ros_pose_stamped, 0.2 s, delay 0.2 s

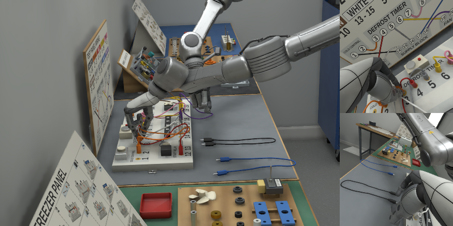R 595 23 94, -26 3 -97, 15 99 -1, 12, tips 16 30 123, 18 71 124, 7 47 80, -11 43 71. L 822 113 61, 2 -1 -100, -100 0 -2, 0, tips 17 -39 134, 18 -61 136, 7 -49 67, -11 -46 60. Base. Camera 664 1783 734, 3 -94 -34, -100 -2 -5
right_pose: {position: {x: 0.5955, y: 0.0228, z: 0.0943}, orientation: {x: -0.077, y: -0.989, z: -0.006, w: 0.130}}
right_gripper: {position: 0.0122}
right_thumb: {thumb_x: 0.0163, thumb_y: 0.0304, thumb_z: 0.1225}
right_index: {index_x: 0.0177, index_y: 0.0709, index_z: 0.1238}
right_middle: {middle_x: 0.0071, middle_y: 0.0467, middle_z: 0.0797}
right_ring: {ring_x: -0.0106, ring_y: 0.0432, ring_z: 0.0712}
left_pose: {position: {x: 0.8221, y: 0.1129, z: 0.0615}, orientation: {x: -0.708, y: 0.706, z: -0.013, w: 0.003}}
left_gripper: {position: 0.0000}
left_thumb: {thumb_x: 0.0167, thumb_y: -0.0394, thumb_z: 0.1339}
left_index: {index_x: 0.0178, index_y: -0.0607, index_z: 0.1355}
left_middle: {middle_x: 0.0072, middle_y: -0.0488, middle_z: 0.0675}
left_ring: {ring_x: -0.0107, ring_y: -0.0463, ring_z: 0.0602}
base: {forward: 0.0000, left: 0.0000, turn_left: 0.000}

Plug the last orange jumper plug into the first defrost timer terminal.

right_pose: {position: {x: 0.5956, y: 0.0231, z: 0.0942}, orientation: {x: -0.077, y: -0.989, z: -0.006, w: 0.130}}
right_gripper: {position: 0.0121}
right_thumb: {thumb_x: 0.0165, thumb_y: 0.0305, thumb_z: 0.1225}
right_index: {index_x: 0.0179, index_y: 0.0709, index_z: 0.1238}
right_middle: {middle_x: 0.0071, middle_y: 0.0468, middle_z: 0.0794}
right_ring: {ring_x: -0.0106, ring_y: 0.0433, ring_z: 0.0710}
left_pose: {position: {x: 0.8226, y: 0.1126, z: 0.0574}, orientation: {x: -0.708, y: 0.706, z: -0.013, w: 0.003}}
left_thumb: {thumb_x: 0.0207, thumb_y: -0.0755, thumb_z: 0.1158}
left_index: {index_x: 0.0246, index_y: -0.0246, index_z: 0.1145}
left_middle: {middle_x: 0.0071, middle_y: -0.0487, middle_z: 0.0673}
left_ring: {ring_x: -0.0107, ring_y: -0.0458, ring_z: 0.0603}
